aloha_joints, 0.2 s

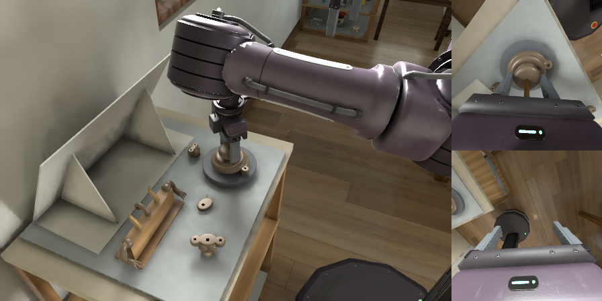R joints -27 142 31 115 -60 36 152, 446 -252 286, 0 0 -100, 0 -100 0, 110. L joints 101 29 -122 94 -63 8 38, 496 144 81, 0 0 -100, -90 44 0, 56. Torso joints 730. Base. Camera 49 647 731, 48 -53 -70, -75 -67 -1
[1.761, 0.501, -2.125, 1.638, -1.094, 0.135, 0.666, 0.51, -0.470, 2.485, 0.532, 2.007, -1.047, 0.631, 2.647, 1.00, 0.730, 0.000, 0.000, 0.000]

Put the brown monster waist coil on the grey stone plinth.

[1.751, 0.499, -2.127, 1.634, -1.087, 0.127, 0.665, 0.44, -0.470, 2.485, 0.532, 2.008, -1.047, 0.631, 2.647, 1.00, 0.730, 0.000, 0.000, 0.000]
